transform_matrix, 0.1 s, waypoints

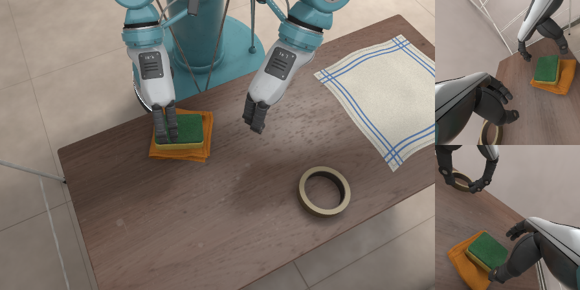R 427 111 587, 0 0 -100, 89 45 0, 82, tips 15 -2 124, 21 95 126, 4 95 125. L 385 275 614, -1 0 -100, -98 20 1, 26, tips 15 -26 124, 21 -68 125, 4 -67 125. Camera 711 303 1099, -44 -15 -89, -32 95 0
right matrix: -0.455 0.891 0.002 0.427 0.891 0.455 0.004 0.111 0.003 0.003 -1.000 0.587; gripper: 0.082; thumb: 0.015 -0.002 0.124; index: 0.021 0.095 0.126; middle: 0.004 0.095 0.125
left matrix: -0.203 -0.979 -0.008 0.385 -0.979 0.203 0.001 0.275 0.000 0.009 -1.000 0.614; gripper: 0.026; thumb: 0.015 -0.026 0.124; index: 0.021 -0.068 0.125; middle: 0.004 -0.067 0.125

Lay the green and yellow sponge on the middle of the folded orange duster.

right matrix: -0.525 0.851 0.001 0.435 0.851 0.525 0.001 0.031 0.000 0.002 -1.000 0.606
left matrix: -0.203 -0.979 -0.009 0.385 -0.979 0.203 0.002 0.275 0.000 0.009 -1.000 0.614; thumb: 0.015 -0.027 0.124; index: 0.021 -0.068 0.126
